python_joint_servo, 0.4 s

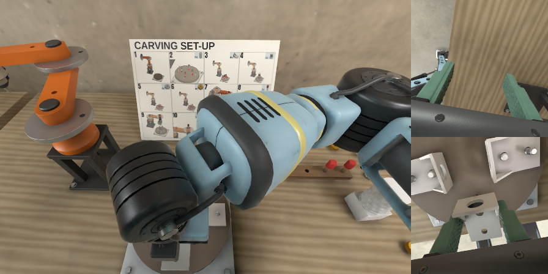R joints 119 1 -88 121 -91 92 -60, 280 52 102, -1 0 -100, -1 -100 0, 48. L joints 106 113 -57 133 -73 100 -68, 262 480 207, 1 1 -100, 100 -2 1, 68. Torso joints 358. Base. Head 0 50. Camera 208 0 474, 64 0 -77, 0 -100 0
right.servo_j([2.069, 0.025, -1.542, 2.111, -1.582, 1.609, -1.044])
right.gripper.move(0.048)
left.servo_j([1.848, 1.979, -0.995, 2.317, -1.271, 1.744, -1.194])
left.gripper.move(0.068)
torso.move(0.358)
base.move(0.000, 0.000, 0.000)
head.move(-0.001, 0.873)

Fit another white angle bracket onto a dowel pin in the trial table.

right.servo_j([2.055, 0.018, -1.569, 2.090, -1.617, 1.597, -1.058])
right.gripper.move(0.038)
head.move(0.001, 0.873)
